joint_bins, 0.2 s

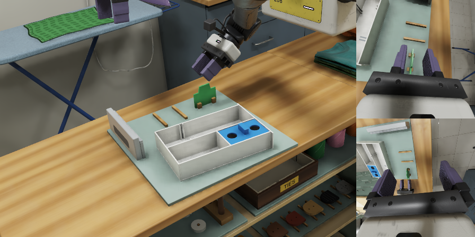R joints 112 28 -100 81 -72 84 52, 607 -123 295, 12 12 -99, 1 -99 -12, 94. L joints 109 4 -125 132 38 -89 -42, 424 -3 115, 82 -4 -57, -5 -100 0, 36. Torso joints 331. Base. Camera 1010 905 640, -40 -75 -53, -84 53 -11

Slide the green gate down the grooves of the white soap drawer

128 128 128 128 128 128 128 255 124 127 125 127 124 127 130 98 128 128 128 128
